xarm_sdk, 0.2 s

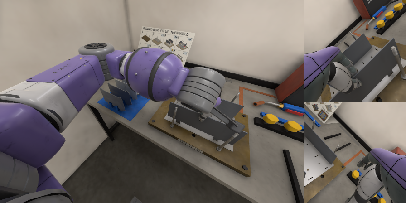R 490 -251 251, 0 0 -100, 96 30 0, 72, tips 15 -12 123, 16 105 124, 6 44 74, -10 40 66. L 463 0 118, 8 -2 -100, -96 26 -8, 0, tips 16 -41 123, 21 -54 125, 4 -50 125, -11 -47 121. Base. Camera 173 42 432, 60 36 -71, 52 -85 0
right.set_servo_cartesian([489.9, -251.0, 250.9, 180.0, 0.0, 107.2])
right.set_gripper_position(633)
right.move_thumb(15.3, -12.1, 123.1)
right.move_index(15.5, 105.3, 123.9)
right.move_middle(6.0, 43.6, 74.4)
right.move_ring(-9.8, 40.4, 66.1)
left.set_servo_cartesian([462.6, 0.2, 117.7, -175.5, 0.2, -105.1])
left.set_gripper_position(0)
left.move_thumb(15.9, -40.8, 123.4)
left.move_index(21.0, -54.0, 125.3)
left.move_middle(4.0, -50.4, 124.9)
left.move_ring(-11.3, -46.8, 121.4)
base.move(0.0, 0.0, 0.0)

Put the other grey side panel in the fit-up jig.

right.set_servo_cartesian([489.4, -251.2, 251.1, 179.9, 0.0, 107.2])
right.set_gripper_position(628)
right.move_thumb(15.6, -11.3, 123.3)
right.move_middle(6.0, 43.6, 74.3)
right.move_ring(-9.8, 40.5, 66.1)
left.set_servo_cartesian([461.8, -0.5, 117.7, -175.2, -0.2, -106.3])
left.move_thumb(14.8, -72.8, 106.3)
left.move_index(19.1, -31.2, 113.3)
left.move_middle(4.6, -42.0, 120.7)
left.move_ring(-10.8, -43.0, 119.6)
